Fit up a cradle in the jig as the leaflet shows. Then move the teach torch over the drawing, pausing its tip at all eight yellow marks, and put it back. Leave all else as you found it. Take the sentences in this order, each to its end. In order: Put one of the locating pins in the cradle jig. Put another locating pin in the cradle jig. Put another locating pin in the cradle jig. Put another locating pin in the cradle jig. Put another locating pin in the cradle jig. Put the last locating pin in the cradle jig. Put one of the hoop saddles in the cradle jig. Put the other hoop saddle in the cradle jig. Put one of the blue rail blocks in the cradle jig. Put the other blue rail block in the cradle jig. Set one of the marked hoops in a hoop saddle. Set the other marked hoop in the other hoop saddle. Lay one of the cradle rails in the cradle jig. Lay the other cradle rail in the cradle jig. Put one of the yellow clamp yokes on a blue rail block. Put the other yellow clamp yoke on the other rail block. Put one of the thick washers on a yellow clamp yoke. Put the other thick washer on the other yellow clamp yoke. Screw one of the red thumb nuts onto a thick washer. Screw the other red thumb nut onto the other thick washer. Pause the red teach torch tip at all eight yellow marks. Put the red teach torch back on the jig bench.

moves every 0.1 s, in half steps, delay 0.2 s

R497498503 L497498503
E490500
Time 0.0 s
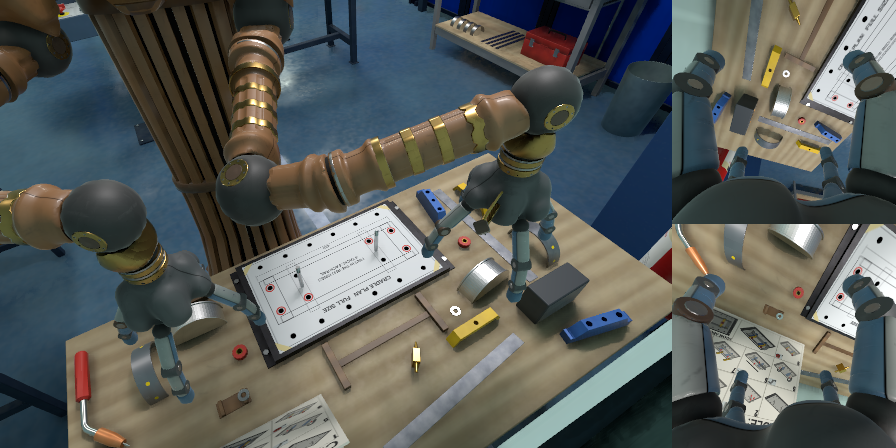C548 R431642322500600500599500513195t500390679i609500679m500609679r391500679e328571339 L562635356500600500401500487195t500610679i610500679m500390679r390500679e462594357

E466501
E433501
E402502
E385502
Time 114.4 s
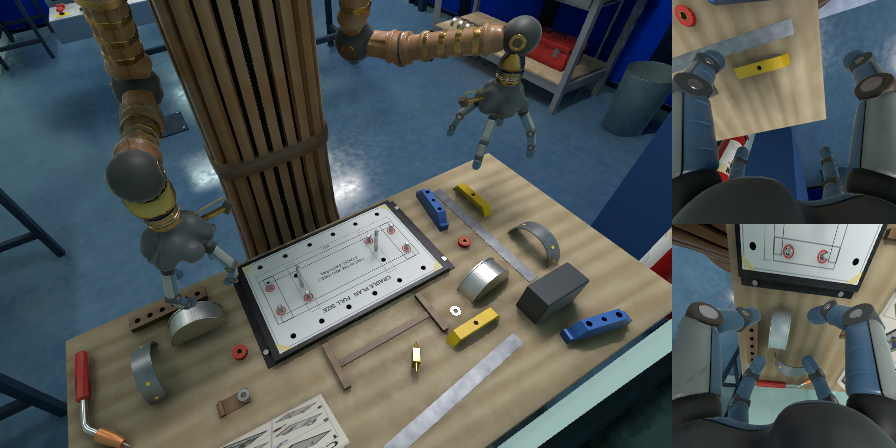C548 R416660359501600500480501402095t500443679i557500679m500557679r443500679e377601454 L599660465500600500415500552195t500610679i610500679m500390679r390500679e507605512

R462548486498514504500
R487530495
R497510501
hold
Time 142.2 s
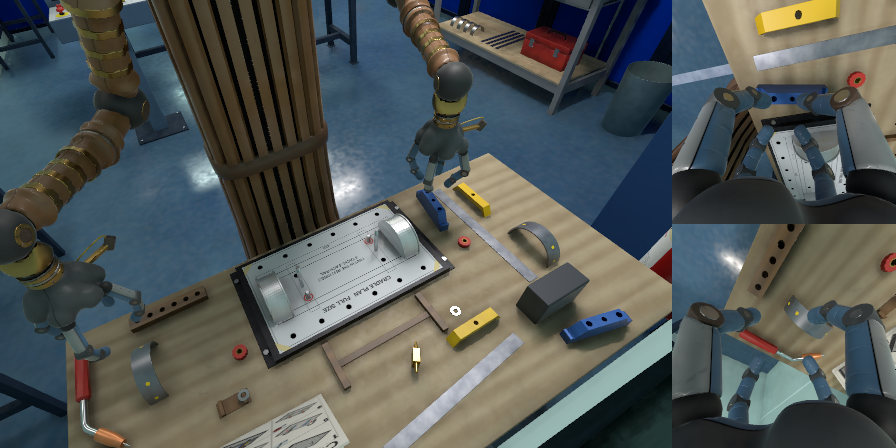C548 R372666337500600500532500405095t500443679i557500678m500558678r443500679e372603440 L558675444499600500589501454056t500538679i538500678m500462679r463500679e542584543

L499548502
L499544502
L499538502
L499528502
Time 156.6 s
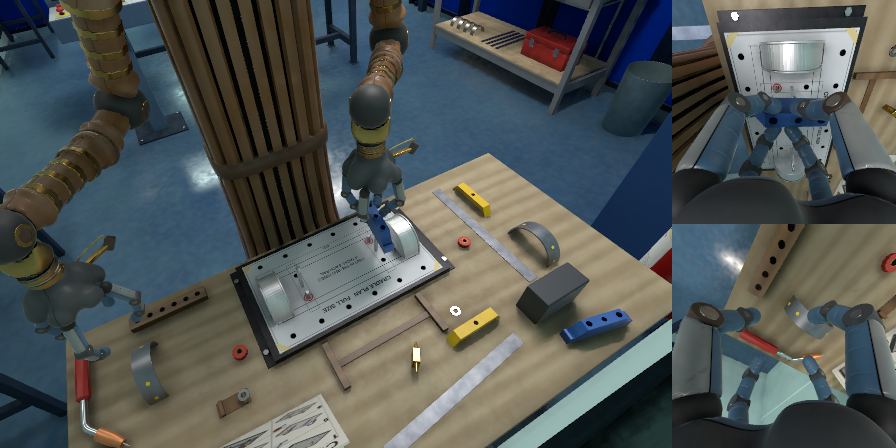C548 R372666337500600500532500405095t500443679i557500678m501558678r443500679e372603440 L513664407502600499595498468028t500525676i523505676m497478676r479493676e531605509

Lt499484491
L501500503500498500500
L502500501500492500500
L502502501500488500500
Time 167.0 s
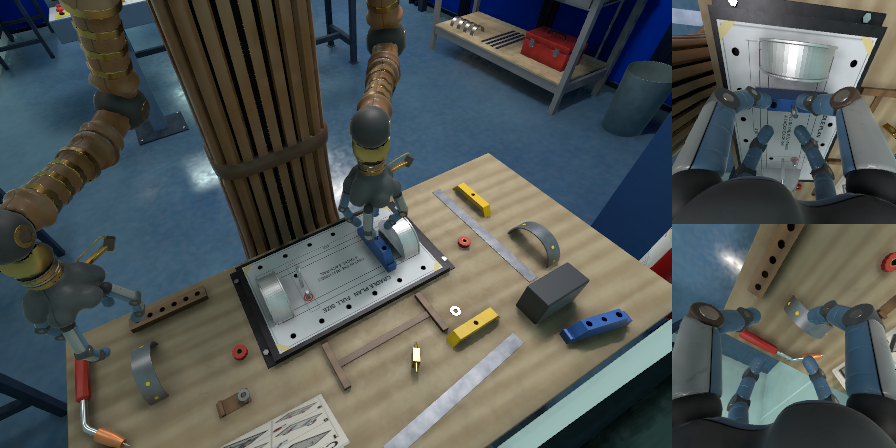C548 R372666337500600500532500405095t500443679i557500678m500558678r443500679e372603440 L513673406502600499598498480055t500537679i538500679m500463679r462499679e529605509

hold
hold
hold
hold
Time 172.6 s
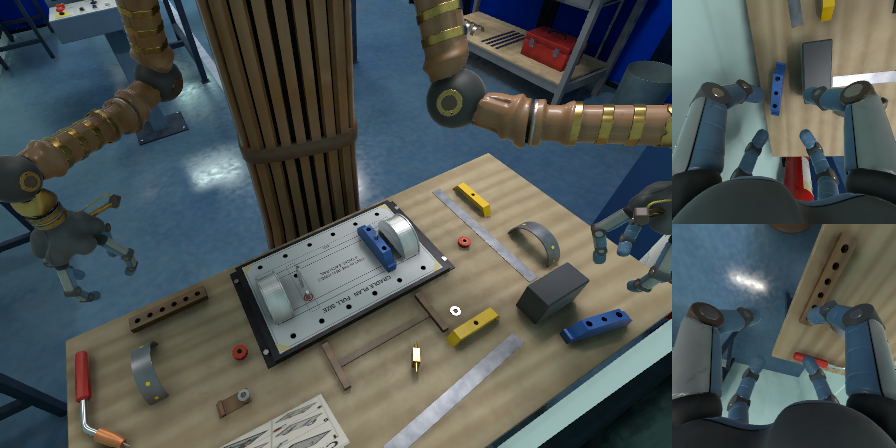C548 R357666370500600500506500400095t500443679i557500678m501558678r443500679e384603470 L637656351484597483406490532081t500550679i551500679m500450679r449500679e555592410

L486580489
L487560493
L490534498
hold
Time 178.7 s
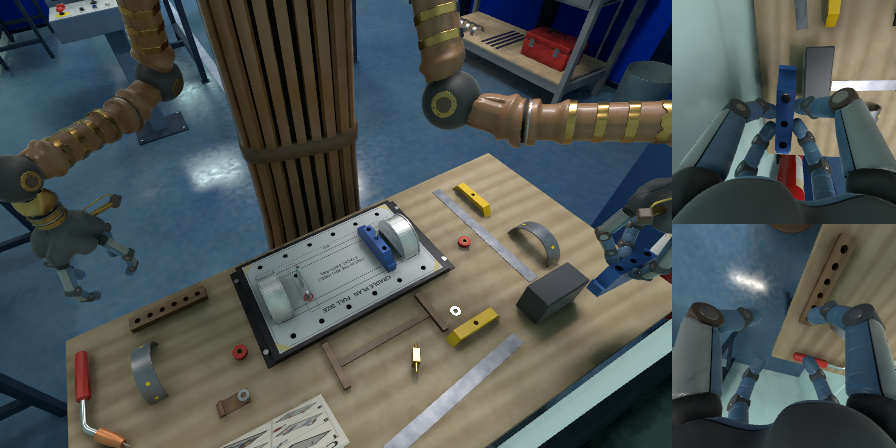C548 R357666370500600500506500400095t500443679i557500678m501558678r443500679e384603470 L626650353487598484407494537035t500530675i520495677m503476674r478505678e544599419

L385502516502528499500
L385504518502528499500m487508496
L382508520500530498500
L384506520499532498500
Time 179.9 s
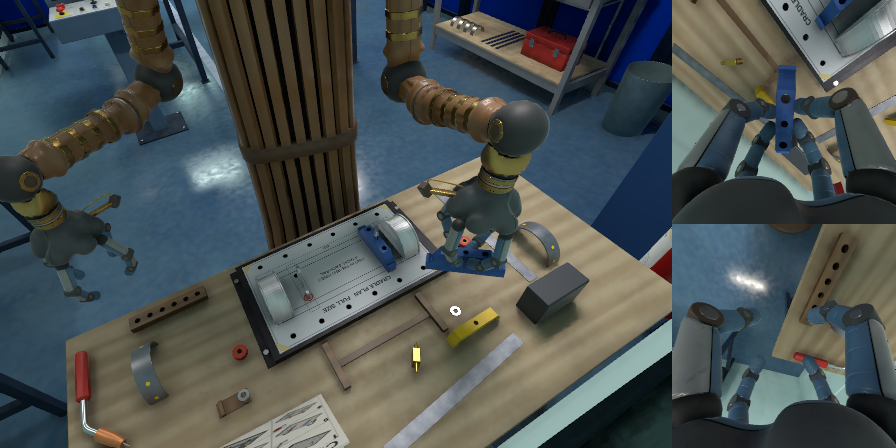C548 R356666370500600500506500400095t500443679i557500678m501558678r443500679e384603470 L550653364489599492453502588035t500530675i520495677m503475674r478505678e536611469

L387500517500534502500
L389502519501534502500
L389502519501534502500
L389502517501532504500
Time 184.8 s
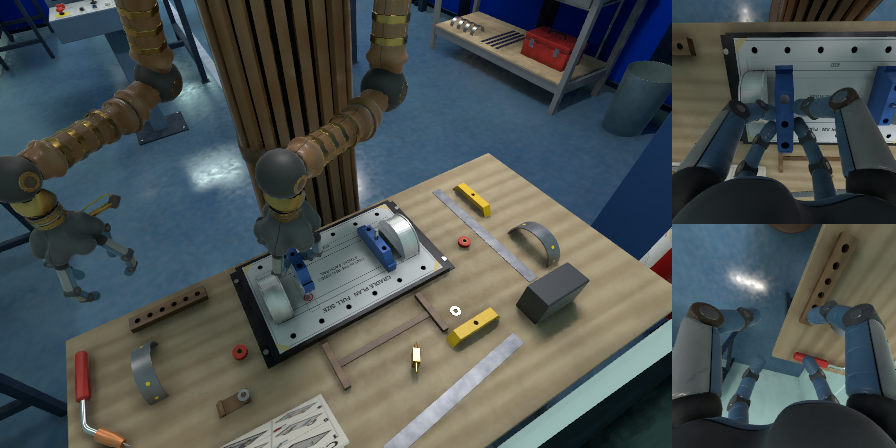C548 R356666370500600500506500400095t500443679i557500678m501558678r443500679e384603470 L465665376489598516530488595032t500529674i519493676m503478672r479508677e523611455

L501508502
L501512502r530486481
L501496502t500493497i474514483
Lm494511495
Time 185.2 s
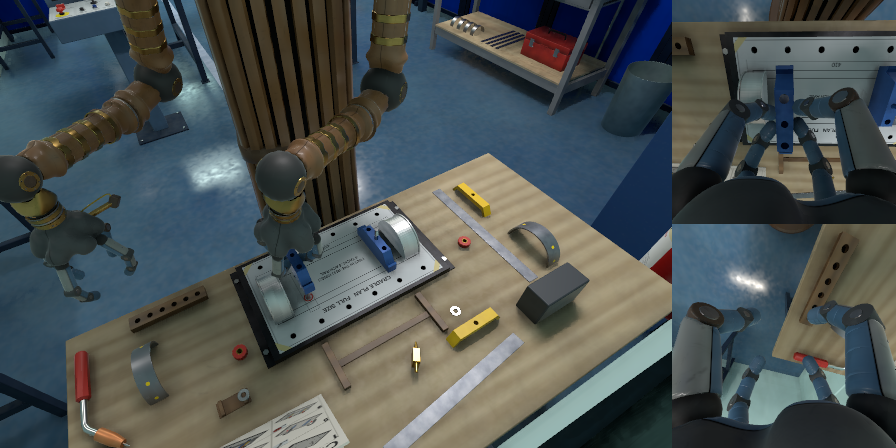C548 R356666370500600500506500400095t500443679i557500678m500558678r443500679e384603470 L464666376489598516530488595031t500528673i519494676m504478672r479508676e522610455

Lr530485481
hold
Li473515482m493511494
Lr530484480
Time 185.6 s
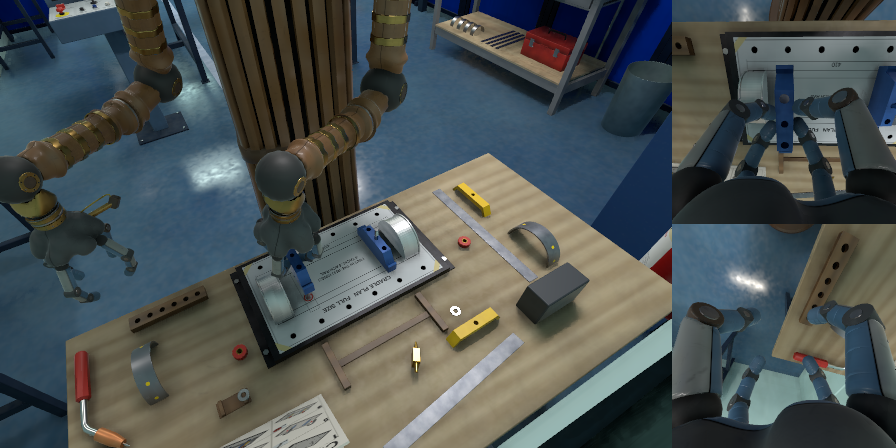C548 R356666370500600500506500400095t500443679i557500678m501558678r443500679e384603470 L465666376489598516530488595032t500529674i519494676m504478672r479508677e522611455

L503496503
L501492502i473516482
L501488502
L505488505500502500500r530483480
L506494508m492510494
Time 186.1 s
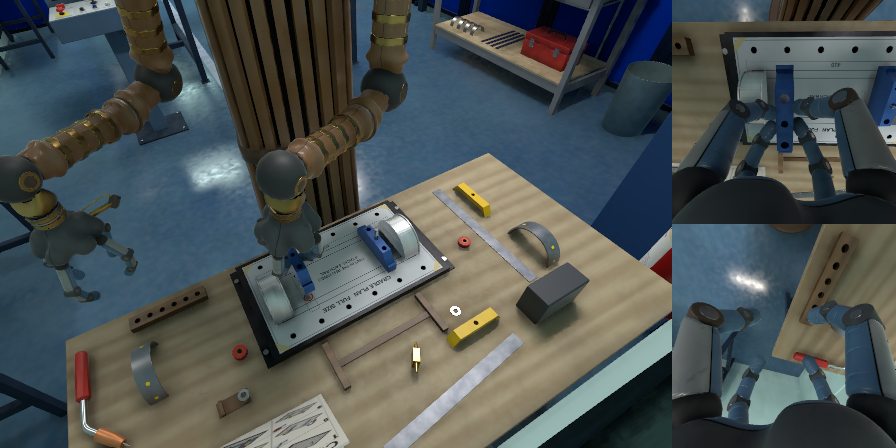C548 R356666370500600500506500400095t500443679i557500678m500558678r443500679e384603470 L465666376489598516530488595032t500529674i519494676m504478672r479508677e523611455

Li473517482
L503498503
L503502503
L503506503
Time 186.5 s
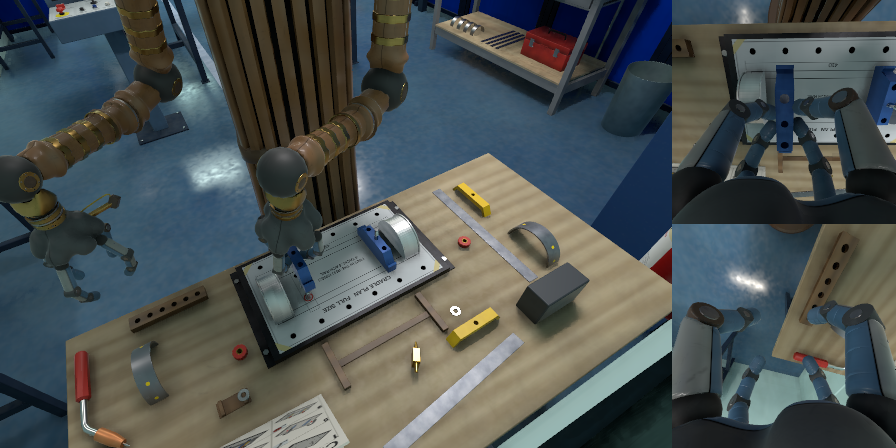C548 R356666370500600500506500400095t500443679i557500678m501558678r443500679e384603470 L465665377490598516531488594032t500529674i519494677m504478672r479508677e523611456

L501508502r530482479
L501508502
L501508502t500492496i473518481
L501506502
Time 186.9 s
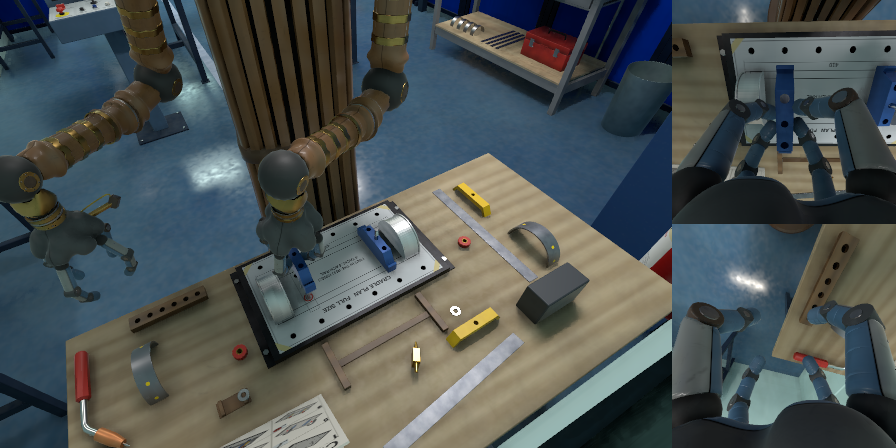C548 R356666370500600500506500400095t500443679i557500678m500558678r443500679e384603470 L466667377490598516531488594032t500529674i519494677m504478672r479507677e523611456

L503506503
L503506503i473519481m491510494r531481479
L501508502
L501508502
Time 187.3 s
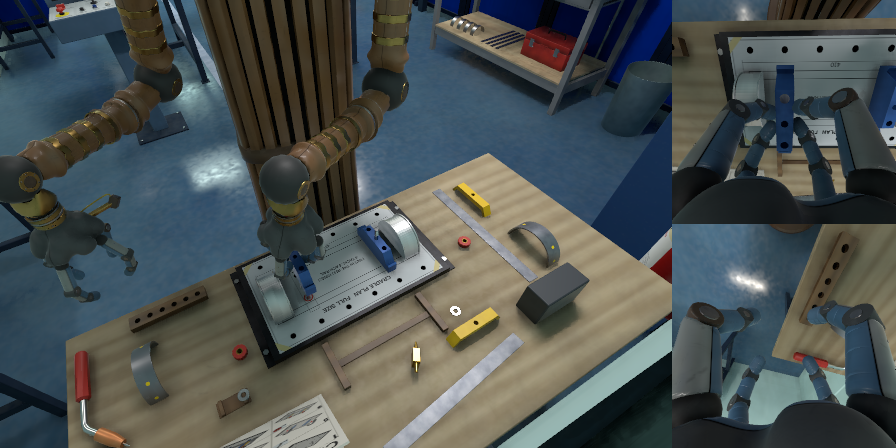C548 R356666370500600500506500400095t500443679i557500678m501558678r443500679e384603470 L466669377490598516531488594032t500529674i519494677m504478672r479507677e524611456

L501506502
L501506502
L501510502i473520481m490510495r531480479
L501496502
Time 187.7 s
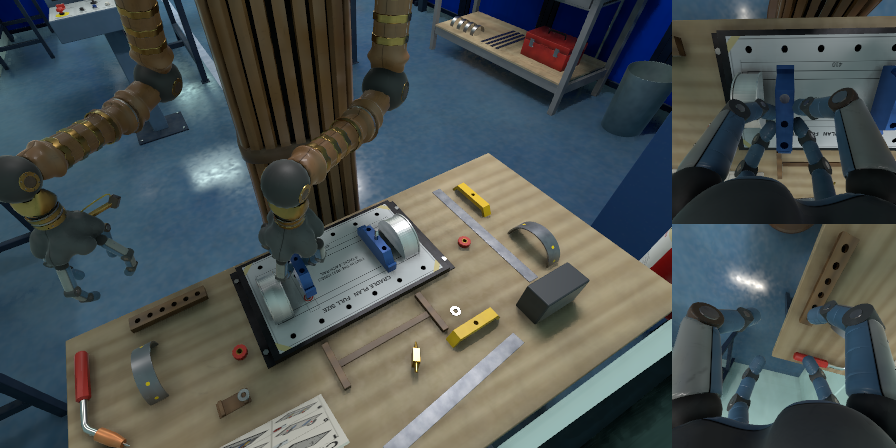C548 R356666370500600500506500400095t500443679i557500678m501558678r443500679e384603470 L466671377490598516531488594032t500529674i519494676m504478672r479507677e524611456

hold
hold
hold
hold
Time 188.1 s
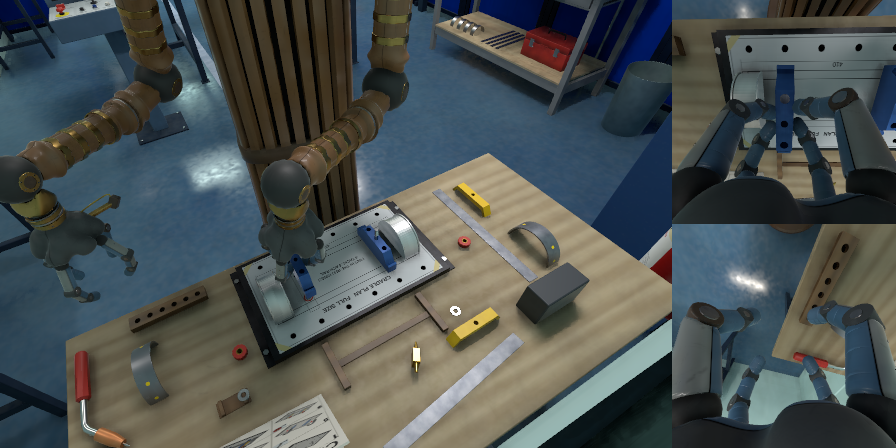C548 R356666370500600500506500400095t500443679i557500678m500558678r443500679e384603470 L466671376490598516531488594032t500529674i520494677m504477673r479507677e524611456

L501496502
Li472521481m489510495r531479478
L501498502
L501502502
L501504502
L501504502
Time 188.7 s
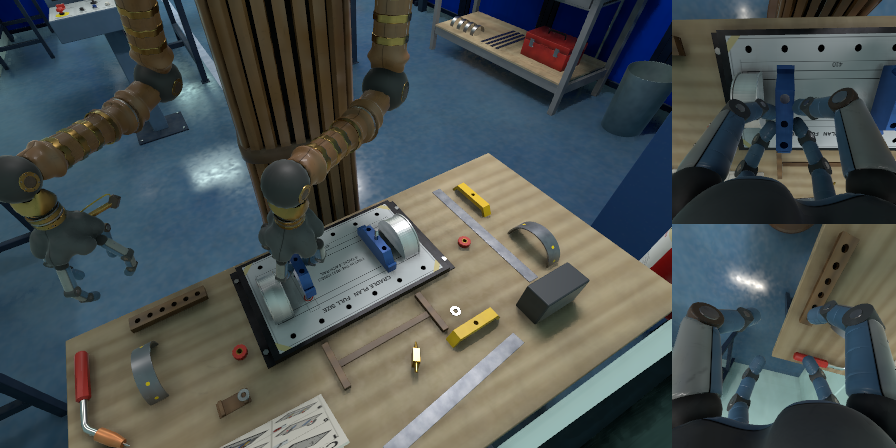C548 R356666370500600500506500400095t500443679i557500678m501558678r443500679e384603470 L466671377490598516531488594032t500529674i520494677m504477673r479507677e524611456

L501502502
L501502502
hold
L501498502m488510494
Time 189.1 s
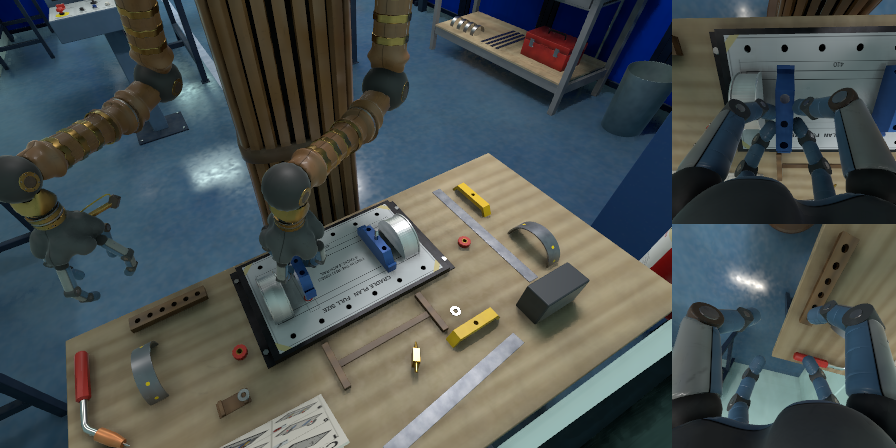C548 R356666370500600500506500400095t500443679i557500678m501558678r443500679e384603470 L466673377490598516531488594032t500529674i520494677m504477673r479507677e524611456

hold
hold
L501500502
L501504502
L501506502
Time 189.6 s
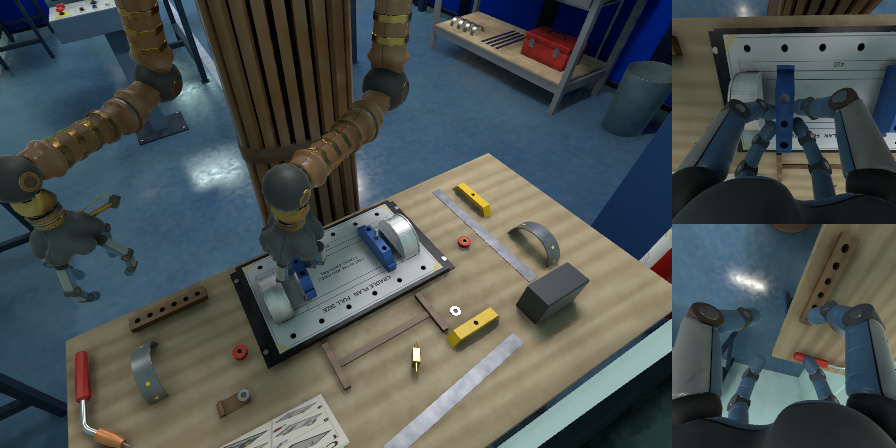C548 R356666370500600500506500400095t500443679i557500678m501558678r443500679e384603470 L466673377490598516531488594032t500529674i520494677m504477673r479507677e524611457

L501506502m487510495
L501508502
L501508502
L501506502
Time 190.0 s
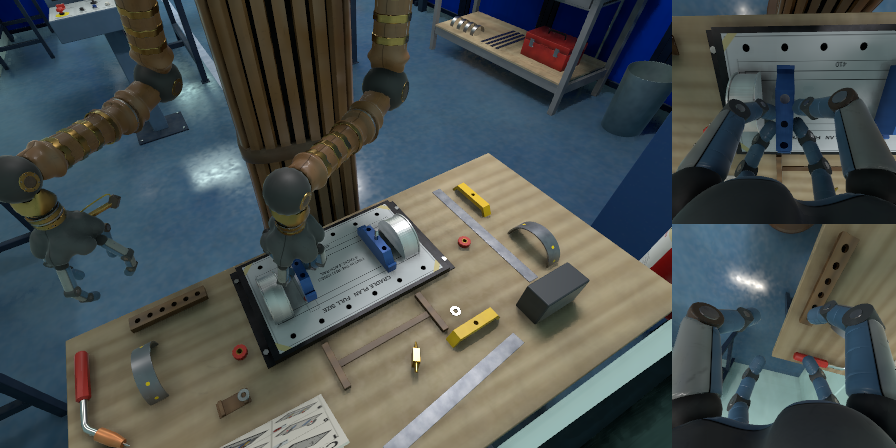C548 R356666370500600500506500400095t500443679i557500678m501558678r443500679e384603470 L466676377490598516531488594032t500529674i520494677m504477673r479507677e524611457

L501506502
L501508502
L501508502
L501508502
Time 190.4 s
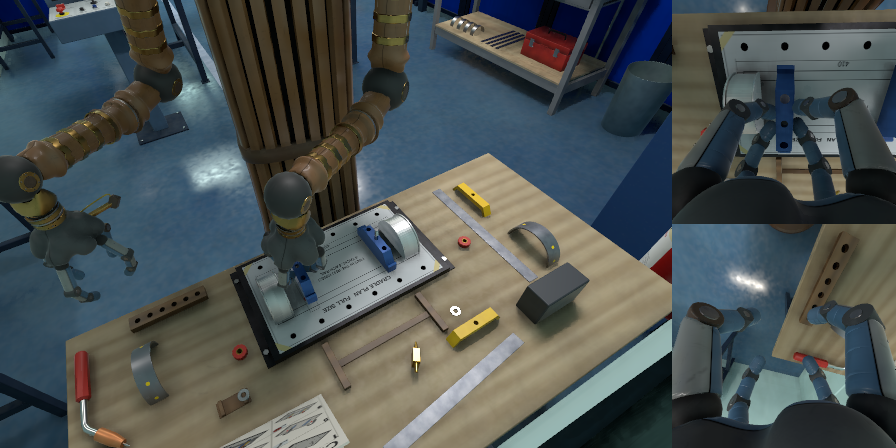C548 R356666370500600500506500400095t500443679i557500678m500558678r443500679e384603470 L466678377490598516531488594032t500529674i520494677m504477673r479507677e524611457

L501506502
L501506502
L503508505t501493496m486510494
L503508505
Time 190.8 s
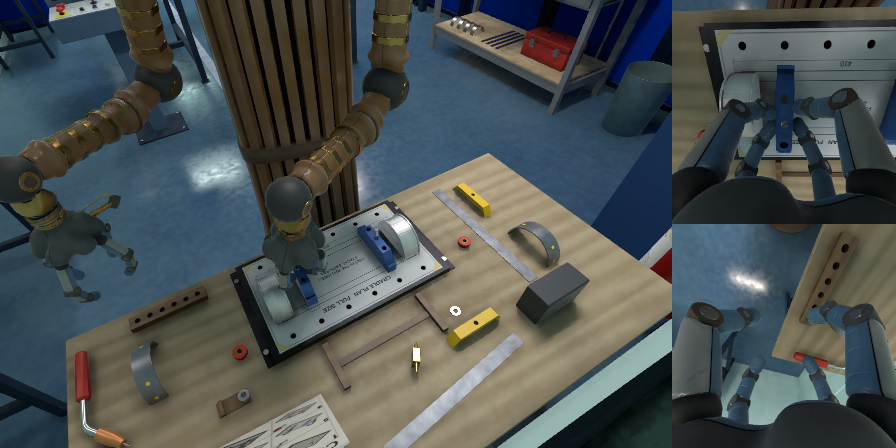C548 R356666370500600500506500400095t500443679i557500678m501558678r443500679e384603470 L466681376490598516531488594032t500529674i520494677m504477673r479507677e524611457

L501508504
L501508504
L501508502
L501508502
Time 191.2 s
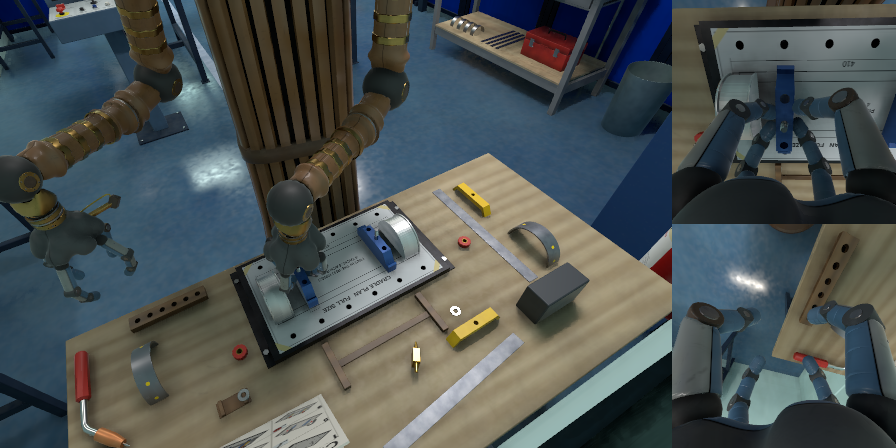C548 R356666370500600500506500400095t500443679i557500678m501558678r443500679e384603470 L466683377490598516531488594032t500529674i520494677m503477673r479507677e524611457

L501508502
L501508502t501493497m485509495
L501508502
L501508502
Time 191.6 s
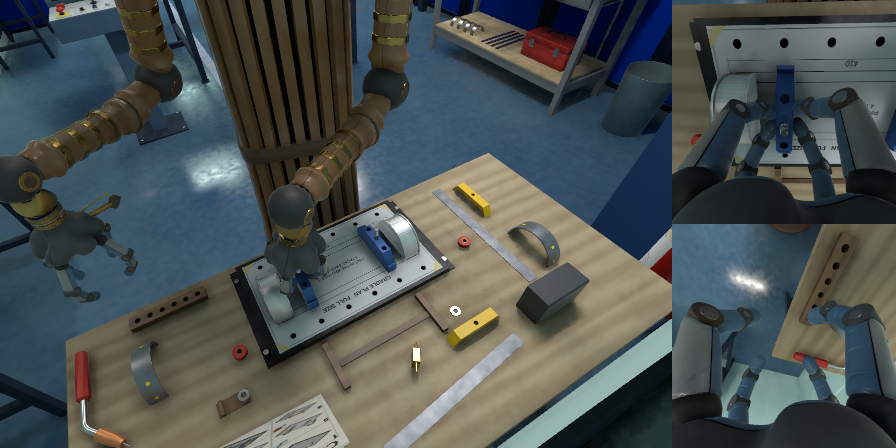C548 R356666370500600500506500400095t500443679i557500678m501558678r443500679e384603470 L466686377490598516531488594032t500529674i520494677m503477673r479507677e524611457

L501506502
L502504500
hold
L501496502
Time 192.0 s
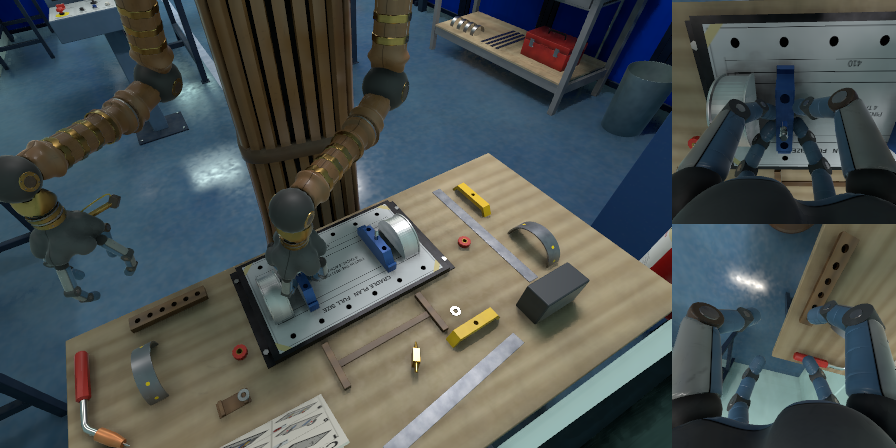C548 R356666370500600500506500400095t500443679i557500678m501558678r443500679e384603470 L466687377490598516531488594032t500529674i519495677m503477673r479507677e524611456

hold
hold
hold
hold
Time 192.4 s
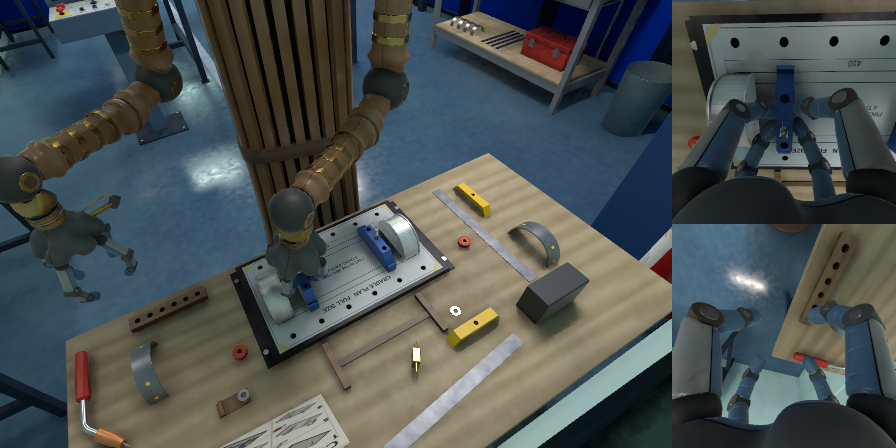C548 R356666370500600500506500400095t500443679i557500678m500558678r443500679e384603470 L466687377490598516531488594032t500529674i520494677m503477673r479507677e524611457

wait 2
L501500502t501494497i476513485m493507497r527487483
Lt500498499i492504496m496502499r509496496
Lt500501500i501500500m500499500r499500500
Lt500501500m499499500
Lt500501500i501501500m499499500r499499500
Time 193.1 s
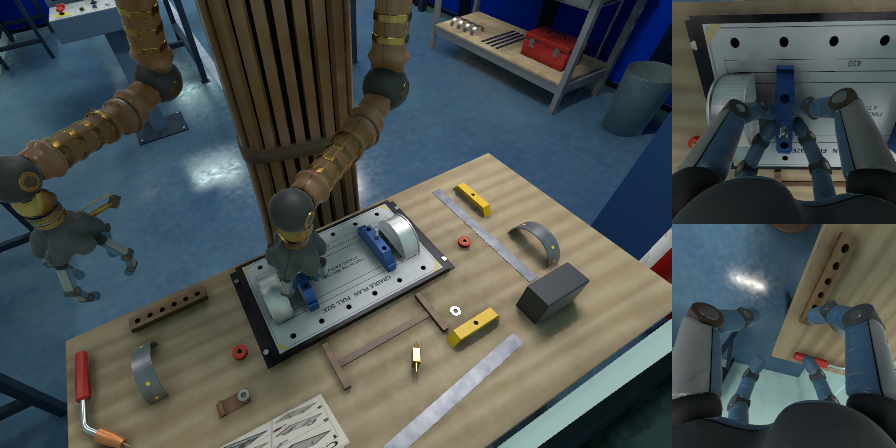C548 R356666370500600500506500400095t500443679i557500678m500558678r443500679e384603470 L466687377490598516531488594033t500530674i520494677m504477673r479508677e524611457

Lt500501500m499499500
L501494502
L501470502i500502500m498499500r500498500
L504444501
L502428500t500499500i499502499
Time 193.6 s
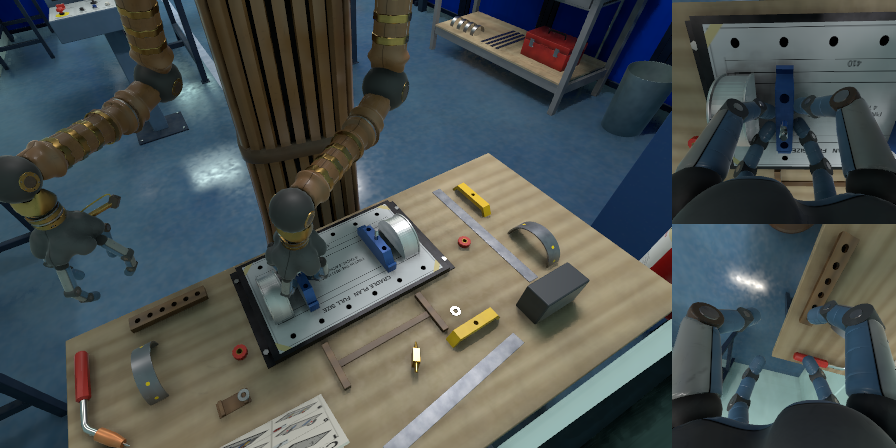C548 R356666370500600500506500400095t500443679i557500678m501558678r443500679e384603470 L466686377490598516531488594037t500532675i522493677m504475673r477508678e524611457

L500430502t500501501i504502500m499498502r496497500
L500458502t500503503i511503501m499494504r490496501
L501486502t500503503i512503502m498493504r489496501
Lt500501503i509503502m498494504r492497501
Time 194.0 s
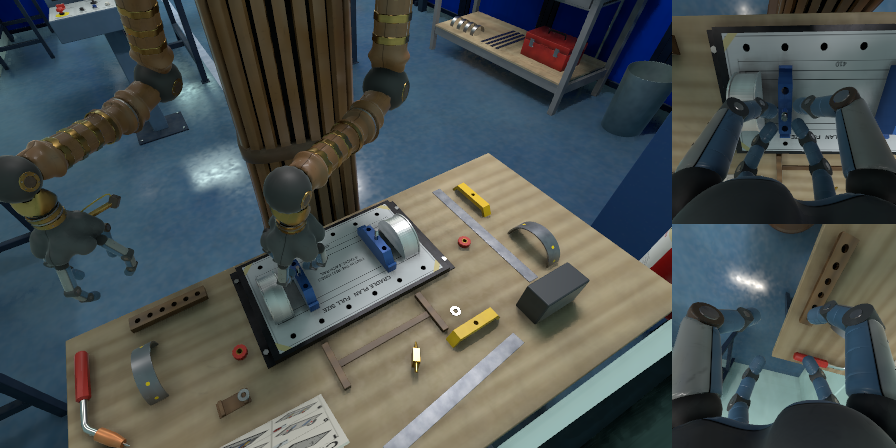C548 R356666370500600500506500400095t500443679i557500678m501558678r443500679e384603470 L466672377489598515531489594039t500532675i524496677m502473674r475505678e524611457

Lt500501501m499496502
Lt500501501i503501501m500497501r498499501
Lt500511504i517500505m500488504r483499505
Lt500531507i542500507m500464507r446499506
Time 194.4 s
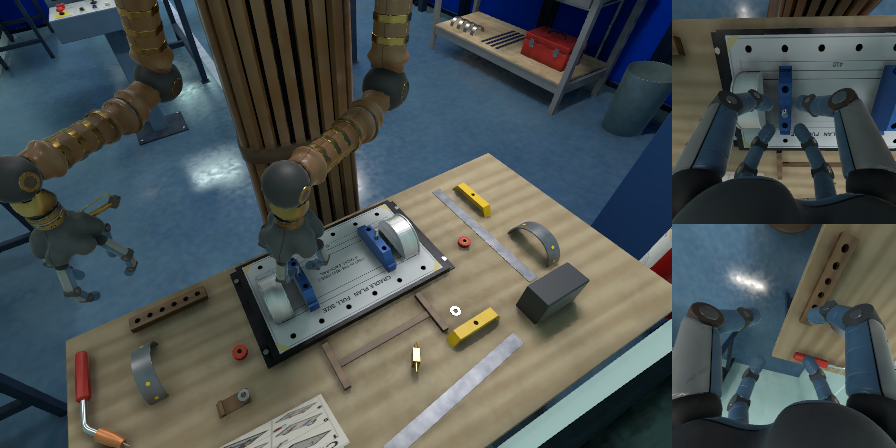C548 R356666370500600500506500400095t500443679i557500678m501558678r443500679e384603470 L466671377490598516531488594048t500534678i534499679m500467678r465501679e524611456

Lt500554504i587500491m500445503r418499494
Lt500554498i588501478m500441496r421500481
Lt500539494i562501474m500458493r443500474
Lt500521495i527500482
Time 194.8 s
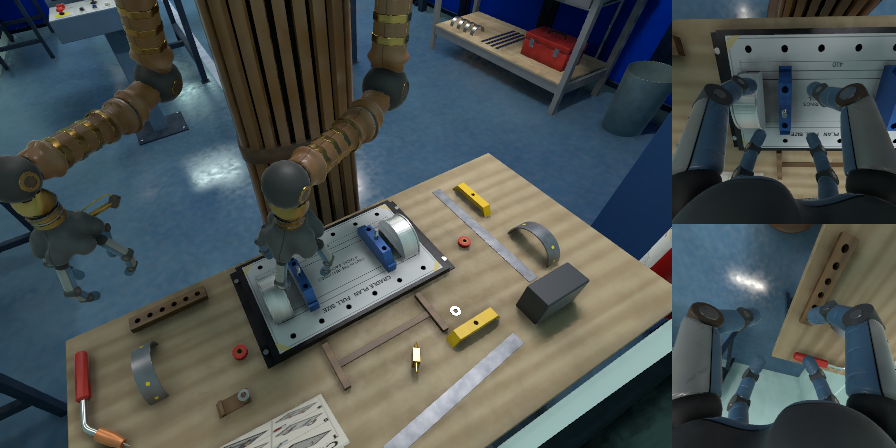C548 R356666370500600500506500400095t500443679i557500678m501558678r443500679e384603470 L466671377490598516531488594138t500580685i601499683m500422685r398500683e524611456

Lt500511497i510500491r485500489
hold
Li503500497
L509498504t500490500i506500495m500504500r499500499
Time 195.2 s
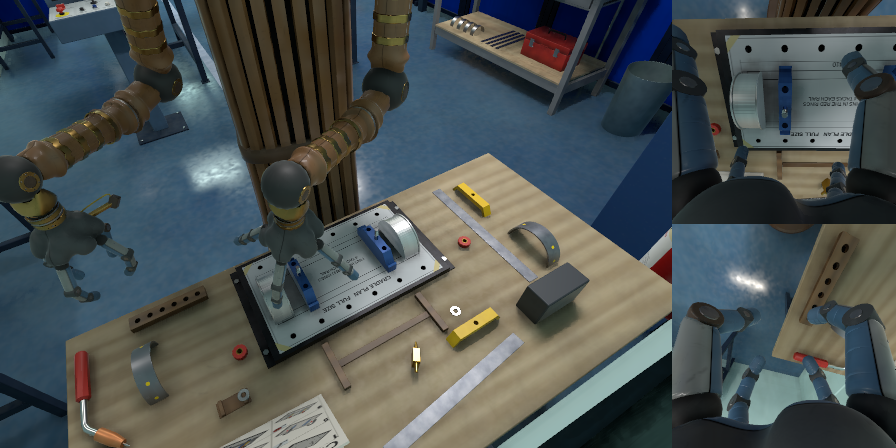C548 R356666370500600500506500400095t500443679i557500678m501558678r443500679e384603470 L466671377490598516531488594195t500610679i640500663m500391679r355500659e524611456

L536498506500498500500t500486500m500510500
L565496511499494498500t500488500m500512500
L590496519499490498500t500492500m500512500
L606496523499488498500t500495500m500512500
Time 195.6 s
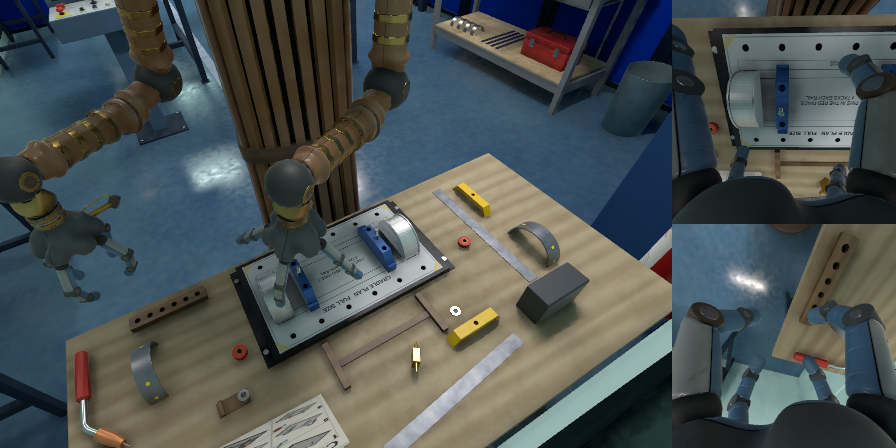C548 R356666370500600500506500400095t500443679i557500678m501558678r443500679e384603470 L471671377490598516530488595181t500599679i644500659m500399679r356500659e527611460

L615494525499486496500t500496500m500511500
L620492524499484496500t500495500m500505500
L620494522499484494500t500493500m500503500
L620496522497484493500t500501500m500506500
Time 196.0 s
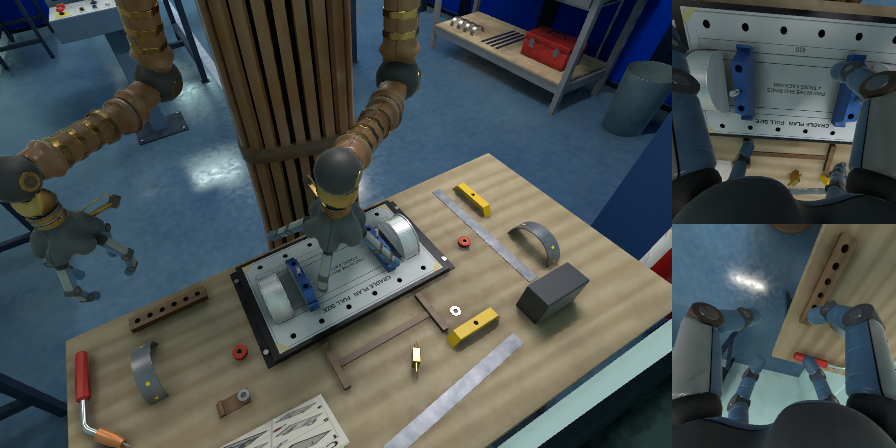C548 R356666370500600500506500400095t500443679i557500678m501558678r443500679e384603470 L495670382490599513520489597159t500592679i646500658m500413679r356500659e535611472

L618494521497482493500m500501500e531492544
L618492523497480493500t500498499
L617492525497480493500t500497499m500501500
L619492526497480495500t500489500i498500502m500516500r501500500
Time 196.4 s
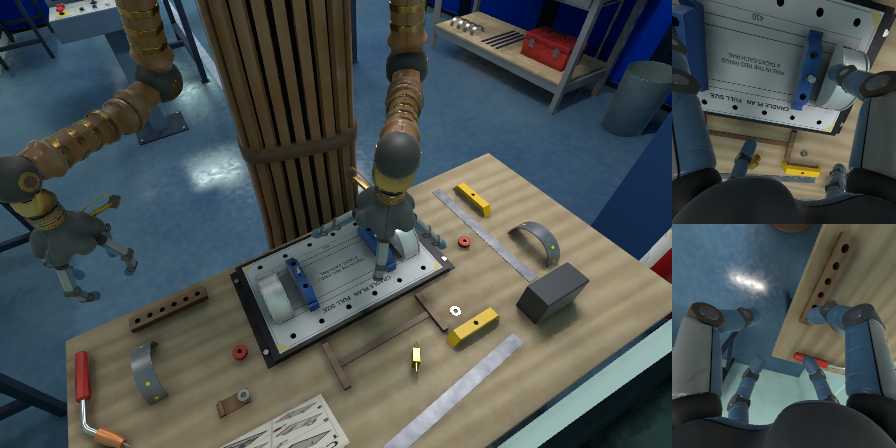C548 R356666370500600500506500400095t500443679i557500678m501558678r443500679e384603470 L518669385492599511508490599154t500591679i646500658m500417679r356500659e540610480

L620494524497480495500t500497500i500500499m500499500r498500498
L620494524497480493500m500495500r496500496
L622498524497480493500i502500498r495500496e507496516
L622500522497480495500t500501500i505500496r495500496e506498510
